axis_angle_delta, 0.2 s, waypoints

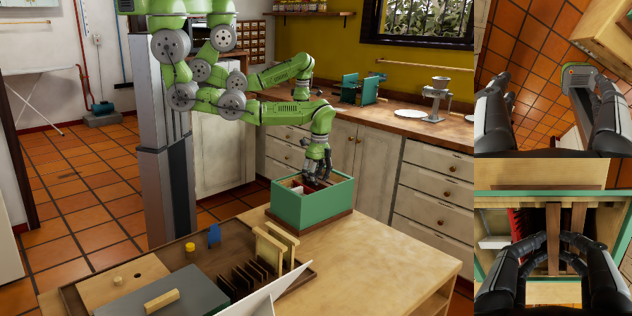R 561 -37 145, 0 0 -100, 51 86 0, 15, tips 19 -15 147, 18 16 146, -18 15 146, -18 -15 146. L 395 355 256, 0 0 -100, 0 -100 0, 126, tips 18 74 147, 18 -74 147, -18 -74 147, -18 74 147. Base. Camera 787 -1255 725, -38 85 -38, 92 40 -1

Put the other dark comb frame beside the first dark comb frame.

right position: 0.0 0.0 -0.1; rotation: -0.56 0.82 0.11 0.2; gripper: 0.0; thumb: 0.0 0.3 -0.1; index: 0.0 -0.4 -0.1; middle: 0.0 -0.4 -0.1; ring: 0.0 0.4 -0.1
left position: 0.0 0.0 0.0; rotation: 0.60 -0.80 0.07 0.1
base: 0.0 0.0 0.0
